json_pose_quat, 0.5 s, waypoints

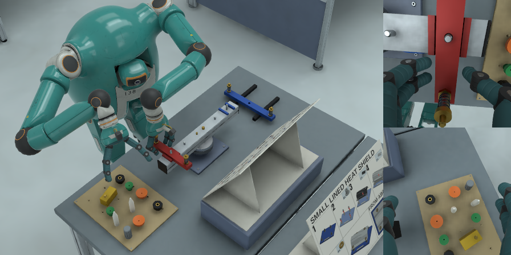R 511 -324 230, 64 -11 -76, -18 -98 -1, 126, tips 0 -75 146, 12 74 147, -12 74 147. L 447 -135 127, 8 5 -100, 10 -99 -4, 40, tips 0 29 146, 12 -28 147, -12 -28 147. Base. Camera 1474 -882 1560, -52 45 -73, 68 74 -3
{"right": {"position": [0.511, -0.324, 0.230], "rotation": [0.028, 0.935, -0.087, 0.342], "gripper": 0.126, "thumb": [0.000, -0.075, 0.146], "index": [0.012, 0.074, 0.147], "middle": [-0.012, 0.074, 0.147]}, "left": {"position": [0.447, -0.135, 0.127], "rotation": [0.022, -0.998, -0.050, -0.039], "gripper": 0.040, "thumb": [0.000, 0.029, 0.146], "index": [0.012, -0.028, 0.147], "middle": [-0.012, -0.028, 0.147]}, "base": [0.000, 0.000, 0.000]}

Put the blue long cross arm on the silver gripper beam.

{"left": {"position": [0.443, -0.103, 0.175], "rotation": [-0.010, -0.996, -0.047, -0.074], "gripper": 0.050, "thumb": [0.000, 0.034, 0.146], "index": [0.012, -0.033, 0.147], "middle": [-0.012, -0.033, 0.147]}}
